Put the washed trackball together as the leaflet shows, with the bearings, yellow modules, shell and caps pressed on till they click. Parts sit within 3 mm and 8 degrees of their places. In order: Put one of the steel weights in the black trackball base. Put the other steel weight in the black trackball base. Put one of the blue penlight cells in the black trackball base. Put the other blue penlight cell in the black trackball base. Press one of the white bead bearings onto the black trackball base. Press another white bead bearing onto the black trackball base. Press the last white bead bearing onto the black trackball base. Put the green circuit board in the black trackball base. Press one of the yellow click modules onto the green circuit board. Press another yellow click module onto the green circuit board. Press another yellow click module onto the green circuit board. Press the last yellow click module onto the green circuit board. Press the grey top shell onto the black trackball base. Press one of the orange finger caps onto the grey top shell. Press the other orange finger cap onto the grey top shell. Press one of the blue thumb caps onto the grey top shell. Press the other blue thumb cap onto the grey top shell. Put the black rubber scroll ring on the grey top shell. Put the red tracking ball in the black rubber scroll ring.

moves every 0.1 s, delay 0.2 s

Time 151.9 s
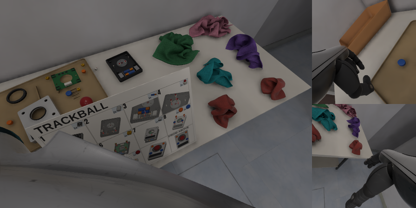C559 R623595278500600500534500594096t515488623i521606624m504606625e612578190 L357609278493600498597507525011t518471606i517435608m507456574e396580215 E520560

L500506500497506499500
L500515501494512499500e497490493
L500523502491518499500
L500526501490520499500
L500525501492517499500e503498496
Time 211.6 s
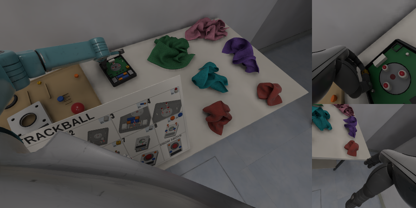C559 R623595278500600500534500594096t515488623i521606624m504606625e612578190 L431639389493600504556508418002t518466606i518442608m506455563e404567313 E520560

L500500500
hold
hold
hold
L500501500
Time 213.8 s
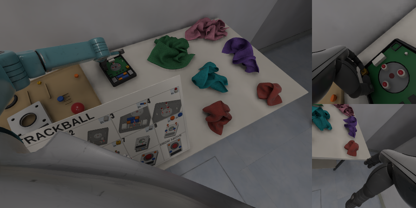C559 R623595278500600500534500594096t515488623i521606624m504606625e612578190 L431639389493600504556507418009t517471606i518438607m506455563e404567313 E520560

L491486498501496500500t500502501m500501503
L483482493501490500500t500501500i500500499m500501511
L469485488500483500500t499500500i500501499
L456493483500476499500t499499499
L446499480500471499500t500498500i500501500
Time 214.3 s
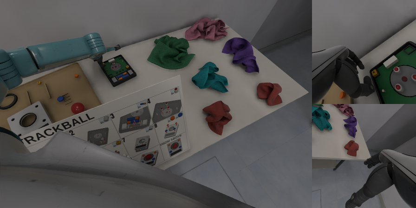C559 R623595278500600500534500594096t515488623i521606624m504606625e612578190 L423632386493600504567508426013t518473607i517434608m506457572e399564311 E520560

L441500478500469500500
L439500477501468500500t500499500
L438500477501467500500e486491491
L439500477500467500500e489491493
L439499477500467500500e492494494
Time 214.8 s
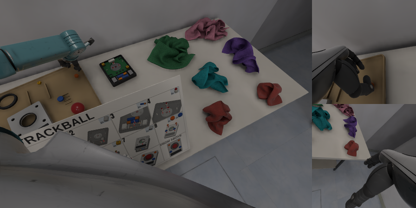C559 R623595278500600500534500594096t515488623i521606624m504606625e612578190 L392632374493600501597507475011t517471607i517435608m506457574e390561305 E520560

L442501478501469500500e494496495
L446502479501472500500
L458506484500478500500
L472511489500484501500
L485512494500491501500
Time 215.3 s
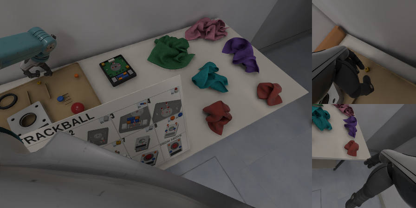C559 R623595278500600500534500594096t515488623i521606624m504606625e612578190 L363633363494600499596506528011t517471606i517435608m506457574e388559303 E520560

L494508498
L499504500
L500502500
hold
hold
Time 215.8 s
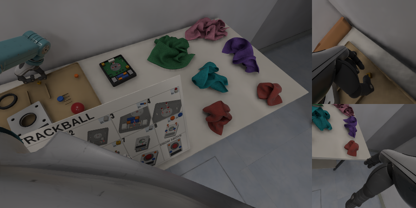C559 R623595278500600500534500594096t515488623i521606624m504606625e612578190 L359637362493600498593507536011t517471606i517435608m506457574e390561305 E520560

L500504500
L501508499
L501511499
L501510500
L500506500
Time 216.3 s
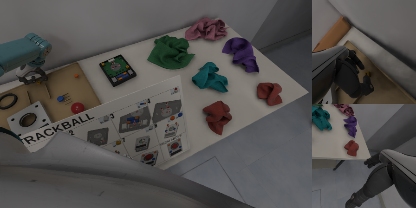C559 R623595278500600500534500594096t515488623i521606624m504606625e612578190 L359640361493600498593507536011t517471606i517435608m506457574e391563305 E520560

hold
hold
Lt500498500i500503500
Lt500496500i501505500
Lt500496500i501505500
Lt500497500i501505500
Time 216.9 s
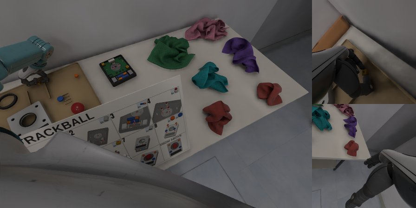C559 R623595278500600500534500594096t515488623i521606624m504606625e612578190 L359641361493600498593507536009t517470607i518436608m506457574e392564305 E520560

L500500500499500499500t500498500i500505500
Lt500499500i500503500
L500500501500500500500t500501499i500502499m500500499
Lt501498498i501503497m500500497
L500500500
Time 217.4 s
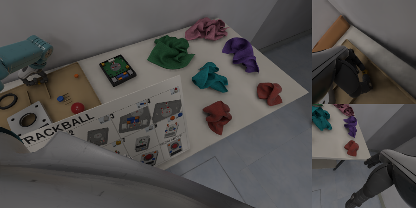C559 R623595278500600500534500594096t515488623i521606624m504606625e612578190 L359641361494600497593507536003t517467607i518442609m506457574e393564306 E520560

Lt501496498i501504498m500500497
Lt499497499m500500497
Lt499497499m500500497
Lm500500497
Lt499498499i500503499
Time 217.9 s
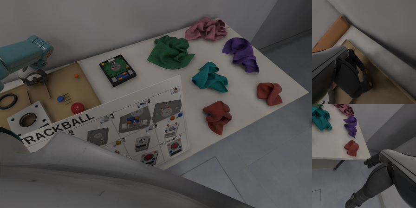C559 R623595278500600500534500594096t515488623i521606624m504606625e612578190 L359641361494600497593507536002t518466606i519442608m506456570e392564306 E520560

Lt500499500i500501500m500500501
Lt500501500i500499500
Lt500502500
Lt500503500i500498499
Lt500503500i500498499
